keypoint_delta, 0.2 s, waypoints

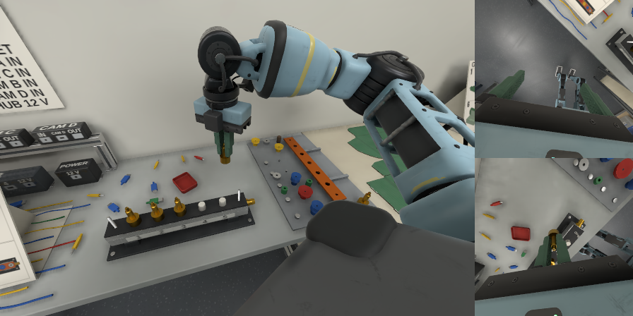R -30 271 354, 0 100 1, 88 0 -47, 11. L -399 151 -60, 0 100 0, 77 0 64, 110. Base. Head -40 40. Camera 442, 0 64 77, 100 0 0

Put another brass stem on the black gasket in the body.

R471497455504500496496500501 L500500500 B500500500
